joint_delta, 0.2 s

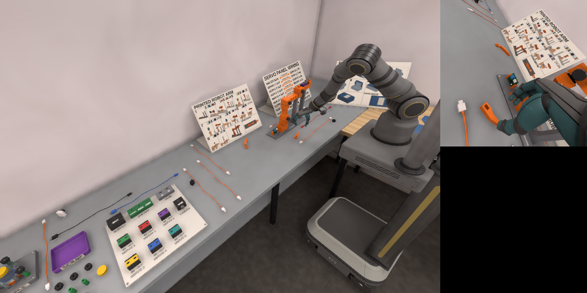R joints -45 44 -50 126 -65 -46 57, 461 57 90, 1 1 -100, 85 52 1, 39, tips 13 14 105, 20 65 105, 6 65 105. Torso joints 586. Base. Camera -98 996 785, 66 -42 -62, -61 -79 -11

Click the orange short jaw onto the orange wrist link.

R453529530498611570531500t500499500i500500500m500500500 B500500500
